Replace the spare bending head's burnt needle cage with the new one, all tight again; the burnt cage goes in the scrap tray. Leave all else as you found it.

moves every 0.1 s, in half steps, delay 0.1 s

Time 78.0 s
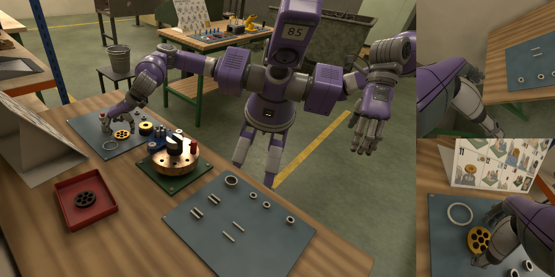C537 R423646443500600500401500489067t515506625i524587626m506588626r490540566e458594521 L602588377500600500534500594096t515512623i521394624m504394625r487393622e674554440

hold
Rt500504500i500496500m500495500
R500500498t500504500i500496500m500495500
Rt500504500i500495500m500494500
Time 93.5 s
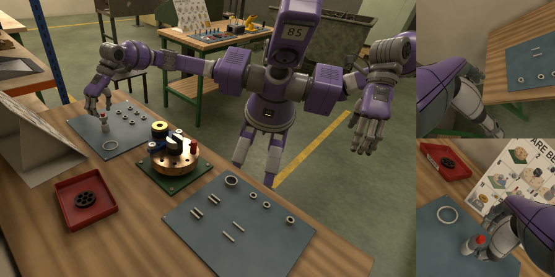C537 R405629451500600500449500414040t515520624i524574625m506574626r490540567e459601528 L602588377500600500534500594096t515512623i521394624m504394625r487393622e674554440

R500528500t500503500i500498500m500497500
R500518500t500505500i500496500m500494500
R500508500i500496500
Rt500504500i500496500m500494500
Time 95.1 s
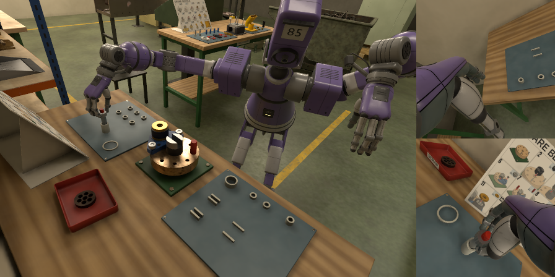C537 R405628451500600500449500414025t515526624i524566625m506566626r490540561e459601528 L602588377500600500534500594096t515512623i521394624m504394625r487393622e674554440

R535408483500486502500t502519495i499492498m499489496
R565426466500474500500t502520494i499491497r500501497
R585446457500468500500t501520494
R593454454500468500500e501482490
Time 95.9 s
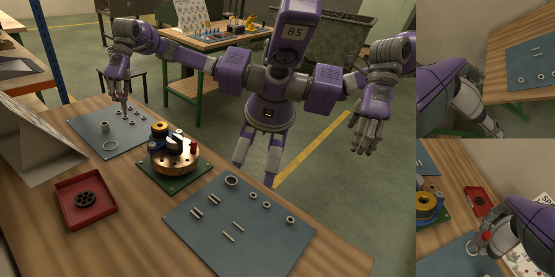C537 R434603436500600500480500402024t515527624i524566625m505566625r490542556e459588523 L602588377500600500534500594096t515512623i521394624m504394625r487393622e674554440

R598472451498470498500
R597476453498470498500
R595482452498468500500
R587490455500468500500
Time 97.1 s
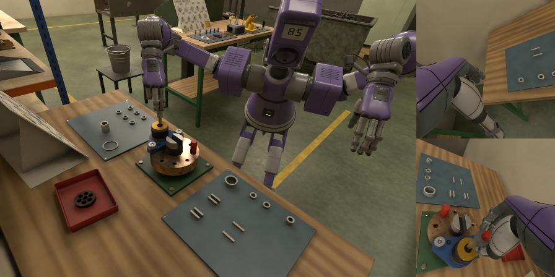C537 R466599420500600500518500402024t515527624i524566625m505566626r489543555e462576512 L602588377500600500534500594096t515512623i521394624m504394625r487393622e674554440

R500536500
R498542502
R498540502
R500530502
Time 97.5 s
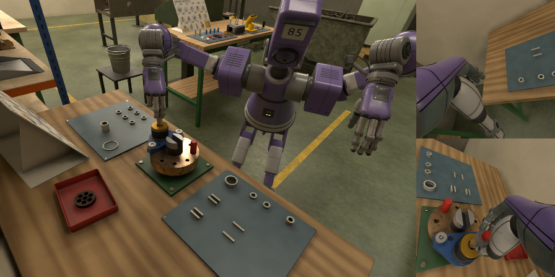C537 R466607420498600500518500402024t515527624i524566625m505566626r489543555e461579514 L602588377500600500534500594096t515512623i521394624m504394625r487393622e674554440

R500524500m500489495
R500520500
R500520500
R500518500
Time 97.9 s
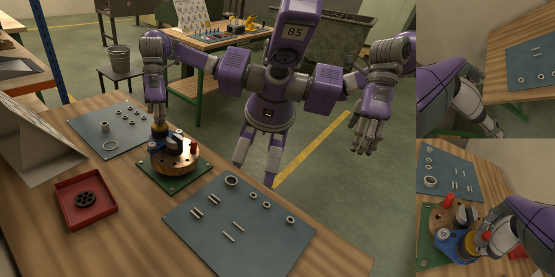C537 R466612420498600499518500402024t515527624i524566625m506566625r489543555e460581515 L602588377500600500534500594096t515512623i521394624m504394625r487393622e674554440

R500510500
hold
hold
R500500500500508498500
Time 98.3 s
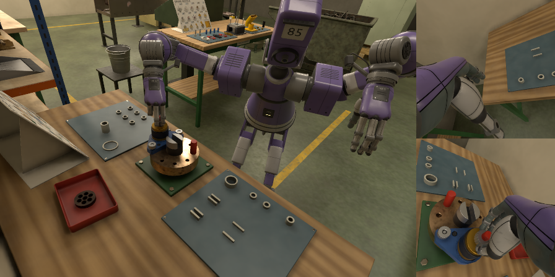C537 R466614420498600499518500402024t515527624i524566625m506566625r489543555e460582515 L602588377500600500534500594096t515512623i521394624m504394625r487393622e674554440

R500500500501524496500
R500502500501554496500e499504504
R500502500500582498500
R500502500500596500500
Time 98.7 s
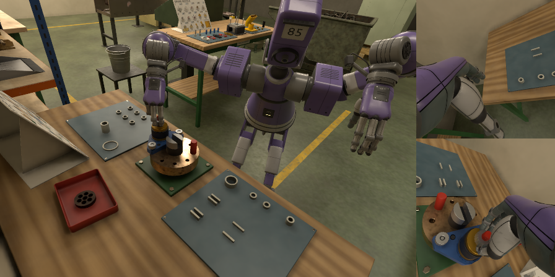C537 R466614420500600500492500400024t515527624i524566625m506566625r489543555e460583516 L602588377500600500534500594096t515512623i521394624m504394625r487393622e674554440

R500500500500600500500
R500500500500600500500
R500500500500598500500
R500502500500598502500
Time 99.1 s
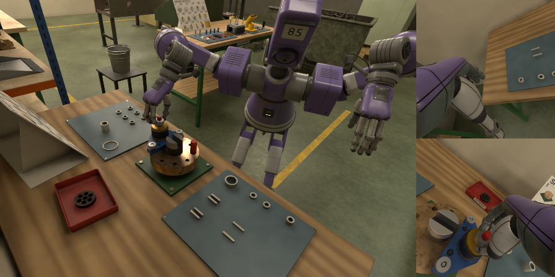C537 R466614420501600500428500431024t515527624i524566625m506566625r489543555e462574512 L602588377500600500534500594096t515512623i521394624m504394625r487393622e674554440

R500502500502600502500e537440420
R500500500502598500500
R500502500500600500500
R500500500500596500500
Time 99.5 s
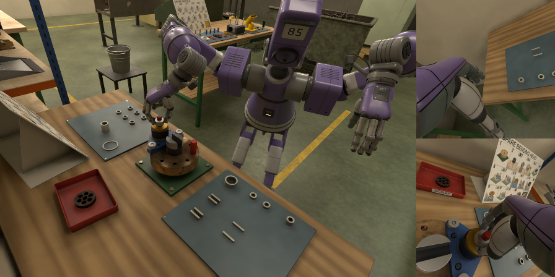C537 R466614420500600500400500495024t515527624i524566625m506566625r489543555e470561496 L602588377500600500534500594096t515512623i521394624m504394625r487393622e674553440

R500502500500594500500t501514496i499493498m500491497
R500502500500564500500t500505499i499498499m500497499
Rt500499500i500501500m500501500
R500502500500464500500t500499500i500501500m500501500
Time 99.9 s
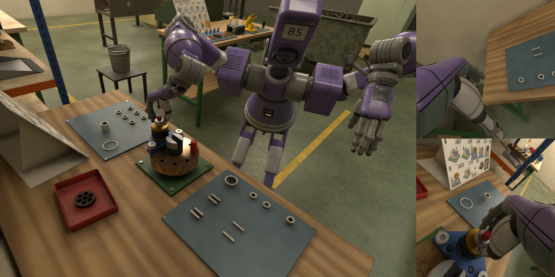C537 R466614420500600500413500549025t515526624i524567625m506566625r489543555e478557482 L602588376500600500534500594096t515512623i521394624m504394625r487393622e674553440

R500502500500414500500t500498500i500502500m500502500
R500500500500388500500t500498500i500502500m500502500
R500498500500386500500t500497500i500503500m500503500e447546596
R500498500498386500500t500498500
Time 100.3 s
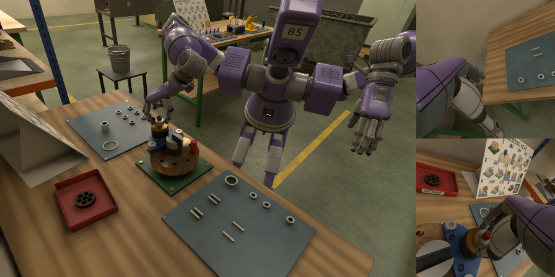C537 R466614420500600501400500491030t515524624i524569625m506569625r489543555e472559493 L602588377500600500534500594096t515512623i521394624m504394625r487393622e674554440

R500500500498386500500i500502500m500502500r500499504
R500498500498384500500r500499505
R500498500498384500500r501499505
R498500500498388500500r501499506
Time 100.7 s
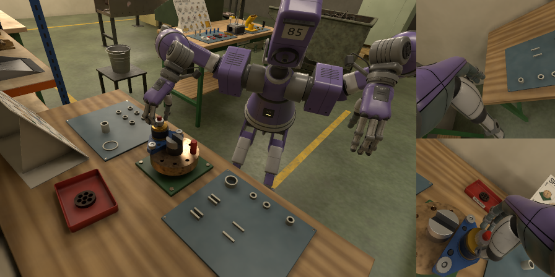C537 R466614420500600501441501420034t515522624i524571625m506571625r489542559e463573511 L602588377500600500534500594096t515512623i521394624m504394625r487393622e674554440

R498500500498392500500
R498498500500394498500r500499504
R498498500500394498500t500501500m501499500
R498498498500392498500t500505500i500496500m501495500
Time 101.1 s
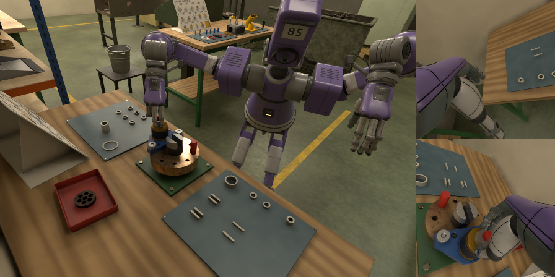C537 R466614420500600501516501401034t515522624i524571625m506571625r490540565e460582516 L602588377500600500534500594096t515512623i521394624m504394625r487393622e674554440

R500500500498392498500r500500501
R500500498498422498500t500504500i500496500m500495500
R500500498498474500500t500499500i500496500m500499500
Ri500496500
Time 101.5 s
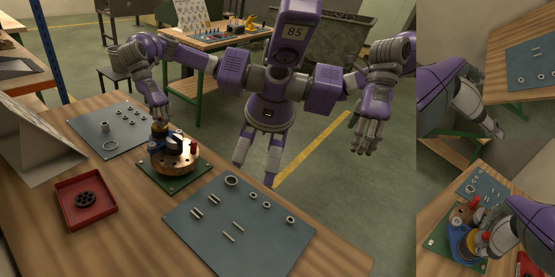C537 R466614420501600500571500429028t516524625i524567625m507567626r490540566e460580505 L602588377500600500534500594096t515512623i521394624m504394625r487393622e674554440

R500500500500506500500i499495500m500501500
R500500500502534500500t500507499i499499500m500496499r500500499e496512526
R498502502502576500500t501515497i499496499m499493498r500500497
R500500502500600500500t502514497
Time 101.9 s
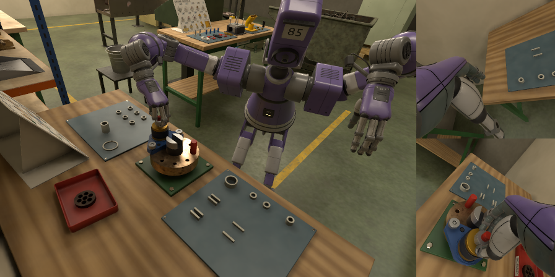C537 R466614420500600501557501418027t514524624i524566626m507566625r490540566e460581507 L602588376500600500534500594096t515512623i521394624m504394625r487393622e674554440

R500500500498606500500t502514497i499494498m500493498r500500497
R500500500500604500500t502515496i499492497m500491497r500500497
R502500500500606500500t503517495i499491497m500490496e508478503
R502500500500606502500t503519495i498490497m499489496r500500497
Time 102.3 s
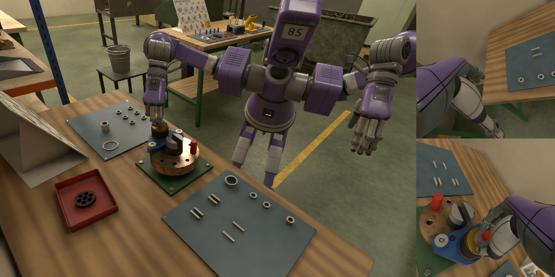C537 R466614420501600501483501401025t514527624i524566625m506566626r490540561e460581516 L602588377500600500534500594096t515512623i521394624m504394625r487393622e674554440

R502500500500608502500
R500500500500610500500r500501497e528426441
R500500500500610500500m500490496
R500500500502610500500
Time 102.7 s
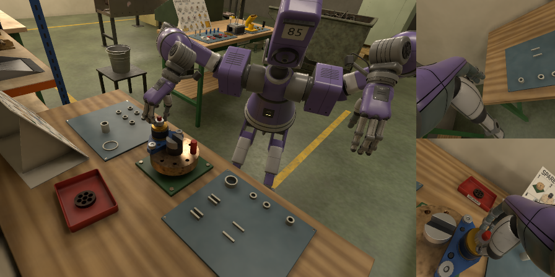C537 R466614420501600499418500442024t515527624i523566625m506566625r490541558e464570510 L602588377500600500534500594096t515512623i521394624m504394625r487393622e674553440

R500500500502612500500r500501498
R502500500502610500500
R500498500502610502500e547476406
R502498500502590502500t501510498i499495499m500495499
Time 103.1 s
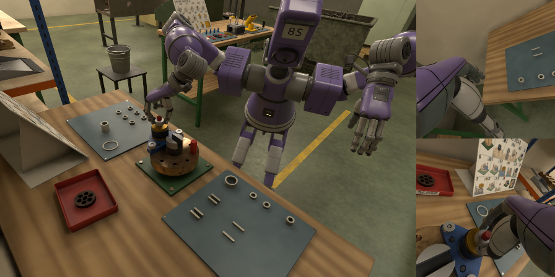C537 R466614420501600499402501519024t515527624i524566625m506566625r490542556e474557491 L602588377500600500534500594096t515512623i521394624m504394625r487393622e674553440

R502500498500552502500t499500500i499500500m499500500r500499501
R500500500500522500500t500499500i500501500m500501500
Rt500498500i500501500m500501500r500500501
R502500500t501498500i500502500m500502500
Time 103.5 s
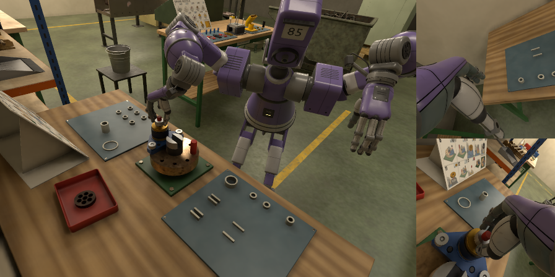C537 R465614420500600500414500552028t514525625i523568625m506567626r490541557e479556481 L602588377500600500534500594096t515512623i521394624m504394625r487393622e674553440

Rt501498500i500503500m500503500
Rt500497500i500504500m500503500
Ri500502500
R500500500500492500500r500499504
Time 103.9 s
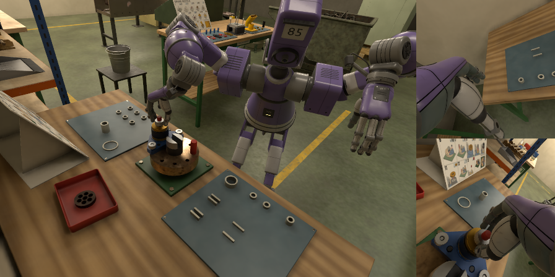C537 R466614420500600500414500552034t515522625i523571626m506571626r490542557e479556480 L602588377500600500534500594096t515512623i521394624m504394625r487393622e674554440

R498500500500454500500r500499505
R498500500500412500500m500501499r500498506
R500498502500390500500r500499505
R500500502500384500500t500501500
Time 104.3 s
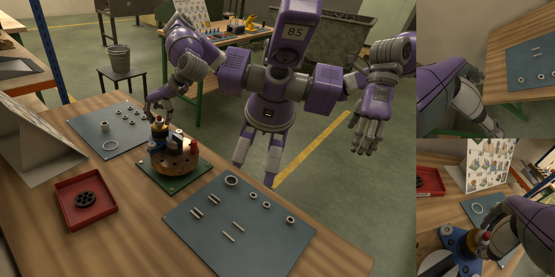C537 R466614420500600500401500512035t515521625i523572626m506572625r490540563e476557487 L602588377500600500534500594096t515512623i521394624m504394625r487393622e674554440

R500500500498386500500e444564597
R500500500498384498500r500500501
R500500500500388498500
R500500500500386500500
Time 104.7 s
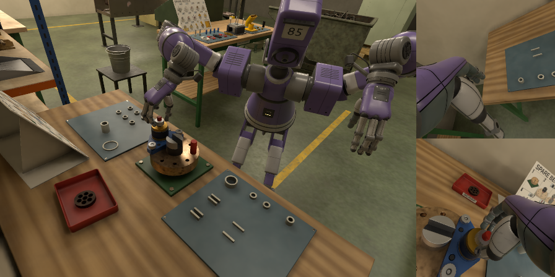C537 R466614420500600500425501433035t515522625i523572626m506572625r490540566e465568507 L602588377500600500534500594096t515512623i521394624m504394625r487393622e674553440

R498500500498390500500
R498500500498394498500
R498502500500396498500
R498500500500396498500t500501500i500499500
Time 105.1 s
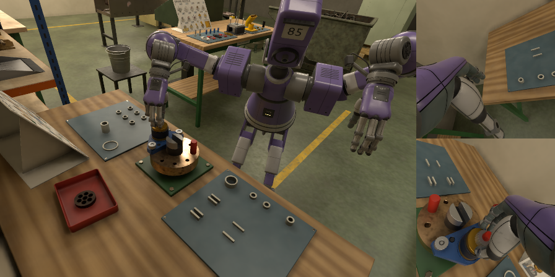C537 R466614420500600501495501400035t515522625i523571626m506572625r490540566e460581516 L602588377500600500534500594096t515512623i521394624m504394625r487393622e674554440

R498500500500394498500t500506500i500494500m500496500
R498500500498392498500
R500500498498420500500t500505500i500494500m500496500
R500500498498468500500t500499500i500499500m500496501
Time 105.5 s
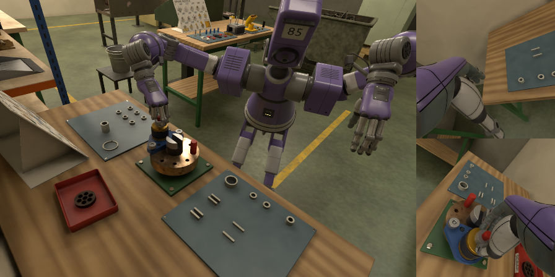C537 R466614420500600500565500424028t515525625i524567626m506569625r490540566e460580508 L602588377500600500534500594096t515512623i521394624m504394625r487393622e674553440

R500500500500498500500m500496500
R500500500t499501499m500495500
R500500500502530500500t500507499i500495499m500498499e497510522
R500500500502572500500t501515497i499492498m500495498r500501498
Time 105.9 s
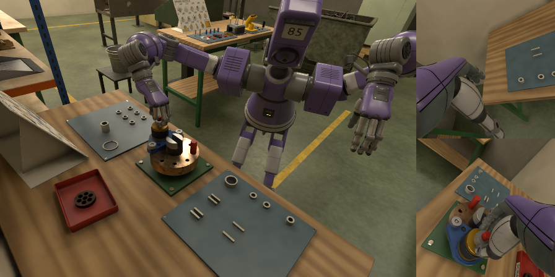C537 R466614420500600500568500427028t515524625i524567626m506566626r490540566e460580505 L602588377500600500534500594096t515512623i521394624m504394625r487393622e674553440

R500500502500600500500t502522494i499489497m500492496r500500497
R500500502498604500500t503522493m500491496r500500497
R502500500500606500500t503521494i498489497m500490496r500500497
R502500500500606500500r500500497e507478505
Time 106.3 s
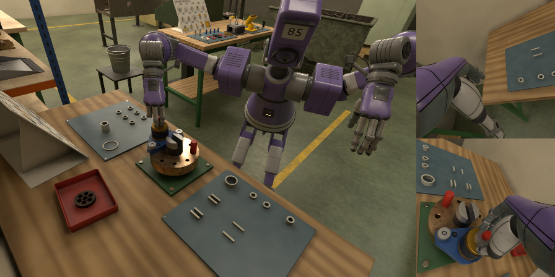C537 R465614420500600500504500400024t514527624i524566626m506566625r490540563e460582515 L602588377500600500534500594096t515512623i521394624m504394625r487393622e674554440

R502500500500606500500t504520494r500500497
R502500500500610500500r500500497
R502500500500610502500e528428443
R502500500502610502500t505520494r500501498
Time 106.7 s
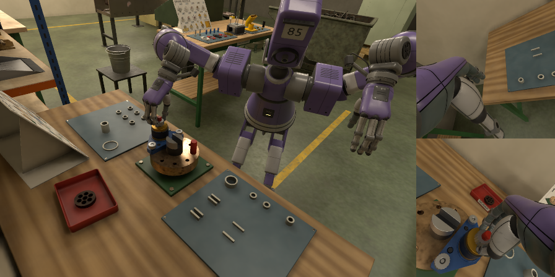C537 R466614420501600500433500425024t514527624i524566626m506566625r490540559e462574513 L602588377500600500534500594096t515512623i521394624m504394625r487393622e674553440

R500500498502612500500
R500500498502612500500
R502500500502610500500i498488496r500501499
R500500498502610500500
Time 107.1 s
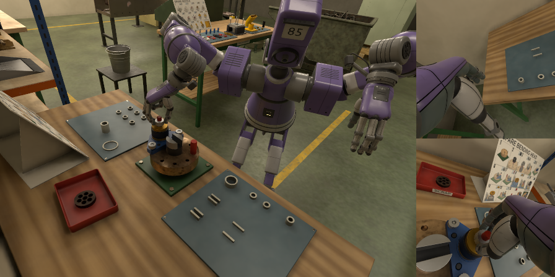C537 R466614420501600499400500498024t515527624i524566626m506566625r490541557e471559497 L602588377500600500534500594096t515512623i521394624m504394625r487393622e674553440

R502500498502592500500t502512497i499493498m500495498
R502498498502558500500t500501500i500499500m500499500r500499501
R502498498502504500500t500499500i500501500m500501500
R500500500502444500500t501499500i500502500m500501500
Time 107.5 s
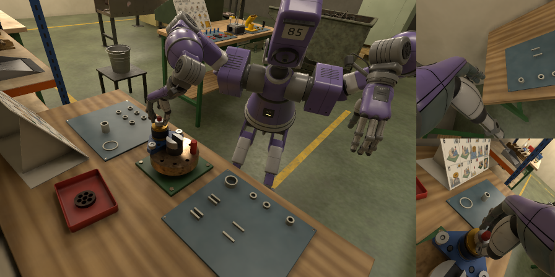C537 R465614420500600499413500549026t514525625i524566626m506567626r490541557e479555482 L602588377500600500534500594096t515512623i521394624m504394625r487393622e674553440

R500500500500402500500t501498500i500502500m500502500e457518577
R502500500500388500500t500498500i500502500m500502500
R500500500500386500500t500496500i500504500m500504500r500500503
R500500500500386500500t500498500r500499505
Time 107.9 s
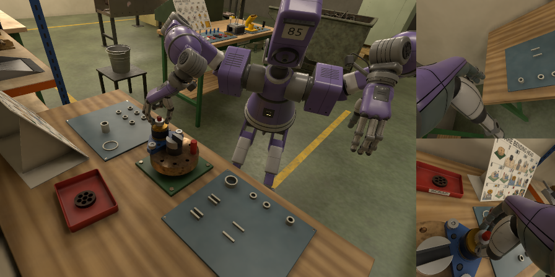C537 R466614420500600500402500482031t515523625i524569626m506569626r490541558e472558495 L602588377500600500534500594096t515512623i521394624m504394625r487393622e674553440

R500500502500384500500r500499506
R500500502500388500500r500500505
R500502502500388498500
R498500500500394498500
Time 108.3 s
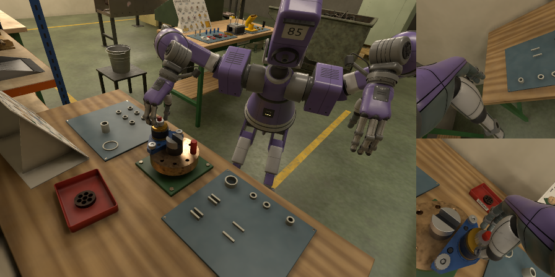C537 R466614420499600500447500415036t515521625i524572626m506572626r490540565e463573513 L602588377500600500534500594096t515512623i521394624m504394625r487393622e674554440

R498500500500394498500r500500501
R498500500500398498500
R498502500500396498500t500504500i500496500m500496500e494512469
R498502500500392498500t500506500i500494500m500494500
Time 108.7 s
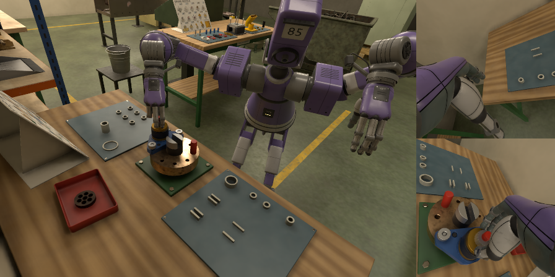C537 R466614420500600501522501402036t515522625i524572626m506572626r490540566e460581516 L602588377500600500534500594096t515512623i521394624m504394625r487393622e674553440

R500502500498398498500i500493500m500494500
R502498498498440500500t500505500i500493500m500494500
R502500498500482500500t500505499i500497499m500498499
R500500500500502500500t500513497i499495498m500496498r500500498
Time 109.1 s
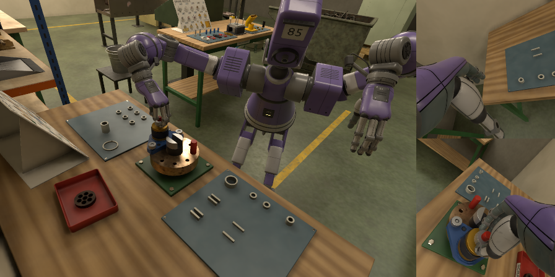C537 R466614420500600500570500429026t516524625i524566626m506566626r490540566e460580505 L602588376500600500534500594096t515512623i521394624m504394625r487393622e674554440

R500500500500512500500t501521493i498492497m500493496r500500497
R500500500502546500500t501522493i498491497m500491496
R500500500502586500500t501522493i499490497m500490496r500500497
R500498500500604500500i499489497r500500497
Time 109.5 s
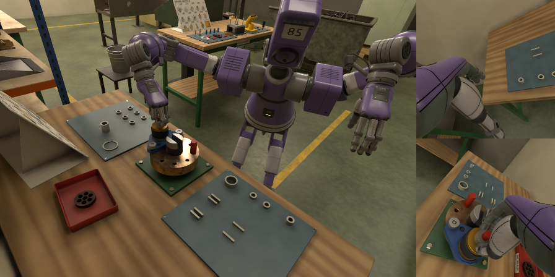C537 R466615420500600501552501415024t515527624i524566625m506566625r490540563e460581508 L602588377500600500534500594096t515512623i521394624m504394625r487393622e674554440

R500498500498606500500
R500498500498606500500t503521494r500500497
R500498500500606500500e508472497
R500498500500606500500
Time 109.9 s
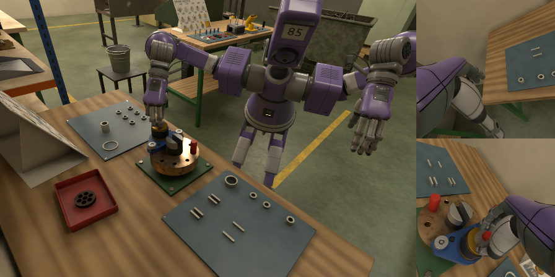C537 R466615420500600500478500402024t514527624i525565625m507566625r490540559e461580517 L602588377500600500534500594096t515512623i521394624m504394625r487393622e674554440

R500500500500612500500r500501498
R500498500500614500500
R500498500502612500500
R500500500500610500500r500501499
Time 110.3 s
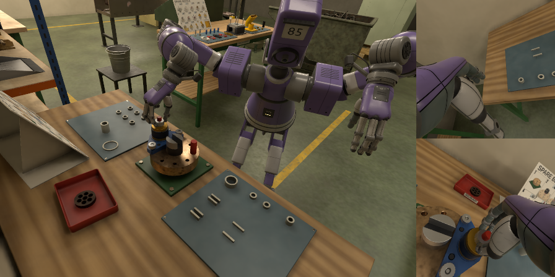C537 R466615420501600500415500448024t515527624i525565625m507566625r490541557e465567509 L602588377500600500534500594096t515512623i521394624m504394625r487393622e674553440

R500500500500610502500e551448404
R500498500500612500500
R500498500500606500500t503518495i498491498m499491497r500501499
R502498500500578500500t501508498i499496499m500496499
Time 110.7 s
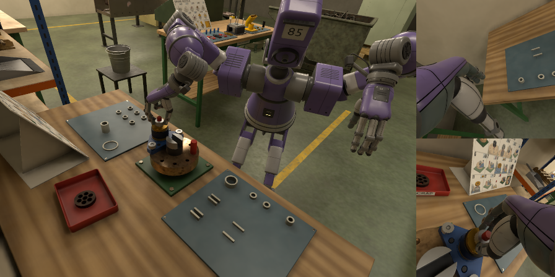C537 R466615420500600499403501526024t515527624i525565625m507566625r490542556e476556490 L602588377500600500534500594096t515512623i521394624m504394625r487393622e674554440

R502498500502540500500t500499500i500501500m500501500r500499500
R500498500500516500500i500501500r500499501
R500500500t500498500i500501500m500501500
Rt500498500i500502500m500502500
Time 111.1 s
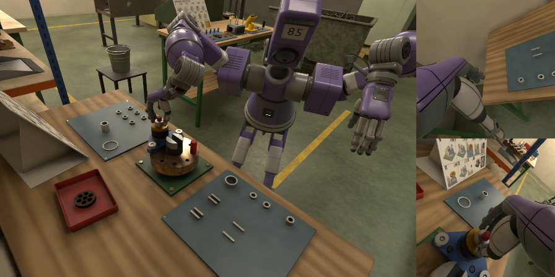C537 R466614420500600500415500552028t515525625i525567626m507568626r490542556e480555480 L602588377500600500534500594096t515512623i521394624m504394625r487393622e674553440

Rt500496500i500505500m500504500
Rt500497500r500499504
Ri499503500r500499505
R500500500500496500500r500499506
R500500500500462500500r500499505
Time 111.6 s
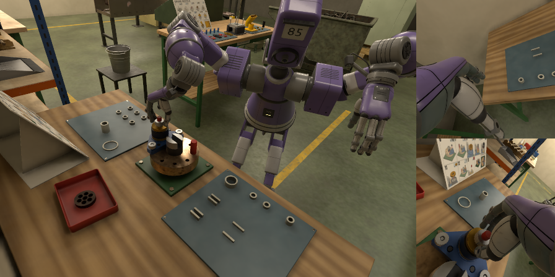C537 R466614420500600500414500552036t515521625i524572626m507572626r490541560e480555481 L602588377500600500534500594096t515512623i521394624m504394625r487393622e674554440

R500500500500418500500r500499504
R500500502500394500500e452522588
R500498502500386500500t500501500
R500500500500386500500
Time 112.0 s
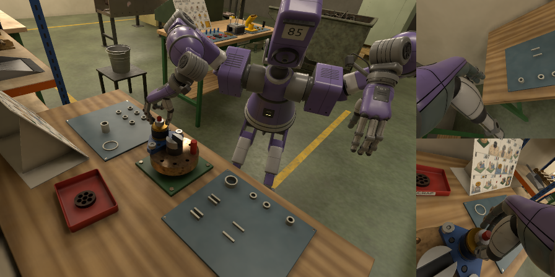C537 R466615420500600500400500505036t515521625i524572626m507572626r490540565e475556492 L602588377500600500534500594096t515512623i521394624m504394625r487393622e674554440

R500500500500386500500
R500500500498386500500
R498500500498386498500
R498500500500390498500
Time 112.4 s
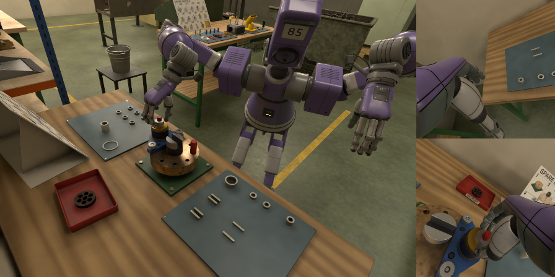C537 R466614420500600500430500429035t515522625i524572626m507572626r490540566e464570511 L602588377500600500534500594096t515512623i521394624m504394625r487393622e674554440

R498500500500396500500
R498500500498398498500
R498500500498398498500
R498500500500394498500t500505500i500493500m500494500
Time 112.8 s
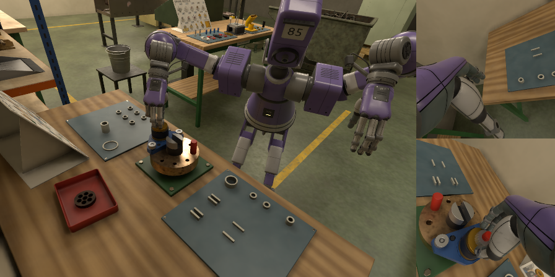C537 R466614420500600501500501400035t515522625i524572626m507572626r490540566e460581516 L602588377500600500534500594096t515512623i521394624m504394625r487393622e674554440

R500500500500390500500
R500500498498410500500t500505500i500493500m500494500
R500500498498456498500t500501499i500497499m500498499
R500500500500496500500t500509498i499495499m500497499
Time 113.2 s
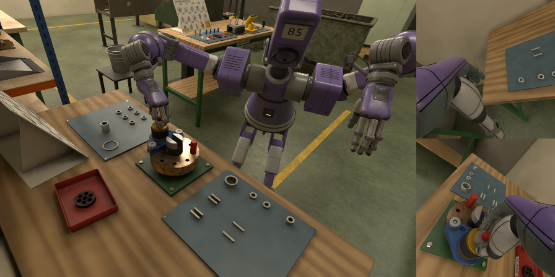C537 R466614420500600500568500427027t516525625i524567626m506567626r490540566e460579506 L602588377500600500534500594096t515512623i521394624m504394625r487393622e674553440

Rt500517495i499493497m500494497r500500497
R500500500502524500500t501522494i499490497m499491497e496510514
R500500500502564500500r500500497
R500500500500594500500i498490497r500500497
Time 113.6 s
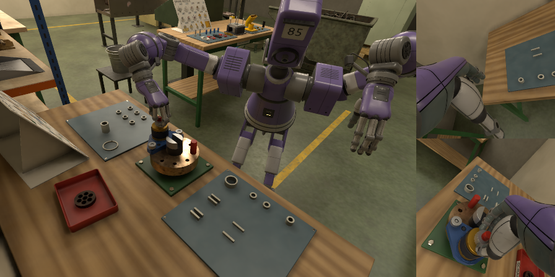C537 R466614420500600500565500424025t515526624i524565625m506566625r490540563e460580507 L602588377500600500534500594096t515512623i521394624m504394625r487393622e674553440

R500500500498604500500
R500500500500606500500r500500497
R500500500500606500500
R500500500500606500500m500491496r500501497
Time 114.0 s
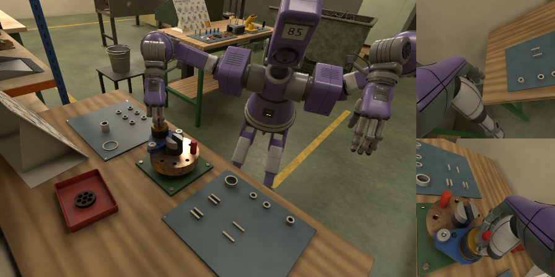C537 R466615420500600501499501400024t514527624i524566625m506566625r490540560e460581516 L602588377500600500534500594096t515512623i521394624m504394625r487393622e674553440

R500500500498608500500e520442468
R500500500500612500500
R500500500500612500500r500501499
R500500500500614500500
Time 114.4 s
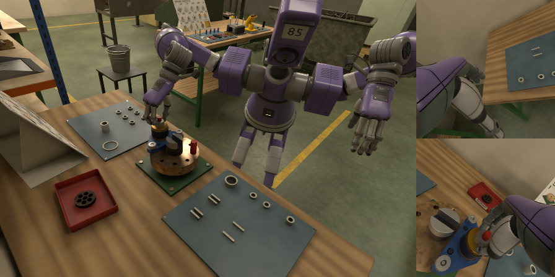C537 R466615420500600500429500429024t514527624i524566625m506566625r490541557e464569511 L602588377500600500534500594096t515512623i521394624m504394625r487393622e674554440

R500500500500610500500
R500500500500610500500m500491497r500501499e549458404
R500500500500610500500
R500500500500598500500t502513497i499493498m500494498
